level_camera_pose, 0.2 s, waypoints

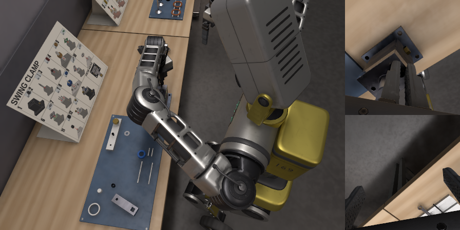R 150 664 765, 0 100 0, -65 0 -76, 110. L -74 787 612, 0 100 0, 84 0 54, 9. Base. Camera 898, -2 87 50, 100 2 0
R538666441500600500435500424110 L482697403500600500584500554009 B500500500

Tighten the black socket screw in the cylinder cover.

L482697403500600500600500509000
